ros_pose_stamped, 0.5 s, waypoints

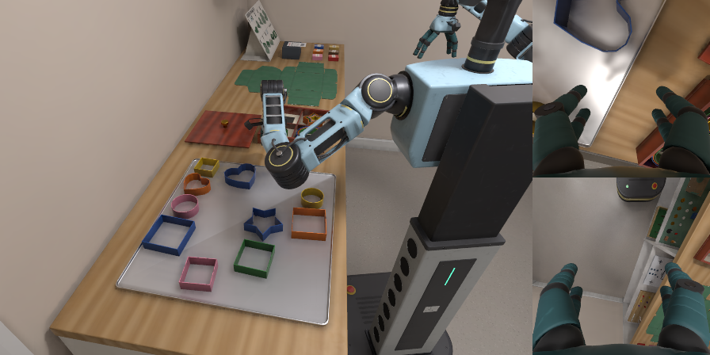R 540 -179 1161, 0 0 -100, 0 100 0, 112, tips 19 -66 131, 19 66 131, -19 66 131, -19 -66 131. L 277 468 935, 1 -1 -100, 99 15 1, 91, tips 18 54 131, 19 -53 132, -19 -54 131, -19 54 131. Base. Camera -682 568 1589, 78 -6 -63, -9 -100 0
right_pose: {position: {x: 0.5396, y: -0.1791, z: 1.1611}, orientation: {x: 0.000, y: -1.000, z: 0.000, w: 0.001}}
right_gripper: {position: 0.1117}
right_thumb: {thumb_x: 0.0186, thumb_y: -0.0659, thumb_z: 0.1312}
right_index: {index_x: 0.0186, index_y: 0.0657, index_z: 0.1312}
right_middle: {middle_x: -0.0186, middle_y: 0.0657, middle_z: 0.1312}
right_ring: {ring_x: -0.0186, ring_y: -0.0657, ring_z: 0.1312}
left_pose: {position: {x: 0.2767, y: 0.4683, z: 0.9347}, orientation: {x: 0.652, y: 0.759, z: 0.002, w: 0.007}}
left_gripper: {position: 0.0909}
left_thumb: {thumb_x: 0.0181, thumb_y: 0.0539, thumb_z: 0.1309}
left_index: {index_x: 0.0186, index_y: -0.0533, index_z: 0.1315}
left_middle: {middle_x: -0.0186, middle_y: -0.0535, middle_z: 0.1315}
left_ring: {ring_x: -0.0186, ring_y: 0.0536, ring_z: 0.1312}
base: {forward: 0.0000, left: 0.0000, turn_left: 0.000}

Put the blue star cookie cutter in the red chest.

right_pose: {position: {x: 0.5400, y: -0.1792, z: 1.1610}, orientation: {x: 0.000, y: -1.000, z: 0.001, w: 0.000}}
left_pose: {position: {x: 0.0740, y: 0.5156, z: 0.9374}, orientation: {x: 0.727, y: 0.687, z: -0.001, w: -0.001}}
left_gripper: {position: 0.0913}
left_thumb: {thumb_x: 0.0181, thumb_y: 0.0540, thumb_z: 0.1308}
left_index: {index_x: 0.0186, index_y: -0.0536, index_z: 0.1315}
left_middle: {middle_x: -0.0186, middle_y: -0.0538, middle_z: 0.1314}
left_ring: {ring_x: -0.0186, ring_y: 0.0540, ring_z: 0.1311}
base: {forward: -0.0002, left: 0.0001, turn_left: 0.000}
